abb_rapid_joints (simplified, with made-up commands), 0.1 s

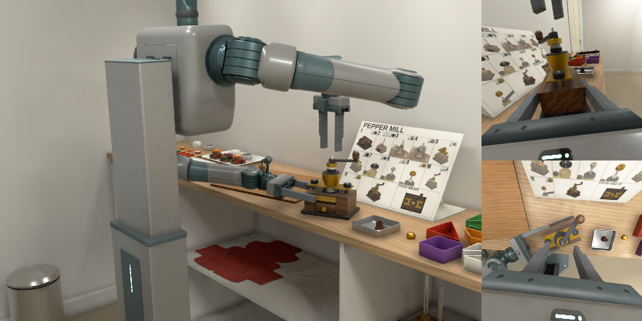R joints 75 34 -79 118 81 -99 88, 512 -121 231, 0 0 -100, -9 -100 0, 60. L joints 13 27 -55 100 102 -13 102, 494 -78 61, 40 -91 -14, -91 -41 0, 100. Torso joints 880. Base. Camera -842 -1400 607, 59 78 -22, 79 -61 -3
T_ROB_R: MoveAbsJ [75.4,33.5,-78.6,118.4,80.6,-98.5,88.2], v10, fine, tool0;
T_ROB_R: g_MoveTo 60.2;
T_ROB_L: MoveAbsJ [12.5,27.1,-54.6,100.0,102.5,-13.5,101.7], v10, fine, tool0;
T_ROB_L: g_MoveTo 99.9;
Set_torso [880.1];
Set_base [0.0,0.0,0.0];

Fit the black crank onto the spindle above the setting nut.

T_ROB_R: MoveAbsJ [75.4,33.6,-78.6,118.5,80.6,-98.5,88.3], v10, fine, tool0;
T_ROB_L: MoveAbsJ [11.1,25.7,-52.5,99.4,104.0,-15.0,98.2], v100, fine, tool0;
T_ROB_L: g_MoveTo 80.0;
Set_base [0.0,0.1,0.0];
